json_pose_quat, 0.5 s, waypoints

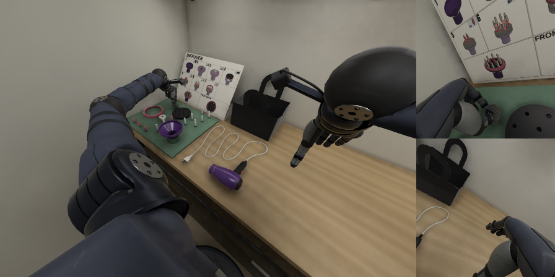R 435 76 235, 0 0 -100, 100 0 0, 96, tips 15 -12 123, 21 106 124, 4 106 125, -13 107 122, -28 104 102. L 455 787 47, 0 0 -100, -71 -71 0, 0, tips 14 -36 123, 16 -54 126, 6 -44 69, -10 -40 61, -21 -40 55. Base. Head 49 44. Camera 104 63 495, 47 54 -70, 76 -65 0
{"right": {"position": [0.435, 0.076, 0.235], "rotation": [0.000, 0.707, 0.707, -0.001], "gripper": 0.096, "thumb": [0.015, -0.012, 0.123], "index": [0.021, 0.106, 0.124], "middle": [0.004, 0.106, 0.125], "ring": [-0.013, 0.107, 0.122], "little": [-0.028, 0.104, 0.102]}, "left": {"position": [0.455, 0.787, 0.047], "rotation": [0.002, 0.924, -0.381, 0.001], "gripper": 0.000, "thumb": [0.014, -0.036, 0.123], "index": [0.016, -0.054, 0.126], "middle": [0.006, -0.044, 0.069], "ring": [-0.010, -0.040, 0.061], "little": [-0.021, -0.040, 0.055]}, "base": [0.000, 0.000, 0.000], "head": [0.859, 0.774]}

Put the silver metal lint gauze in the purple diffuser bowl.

{"left": {"position": [0.437, 0.759, 0.103], "rotation": [0.001, 0.923, -0.385, 0.001], "thumb": [0.018, -0.059, 0.113], "index": [0.021, -0.029, 0.113], "middle": [0.006, -0.044, 0.064], "ring": [-0.010, -0.041, 0.057], "little": [-0.021, -0.040, 0.052]}}
